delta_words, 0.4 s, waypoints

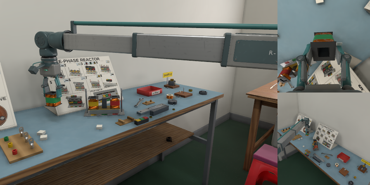R -372 244 859, 0 100 1, -97 0 25, 49. Base. Camera 384, 0 26 97, 100 -1 0

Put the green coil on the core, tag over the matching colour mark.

R right 80 up 60 away 60 ccw 45 close 13 B499500500
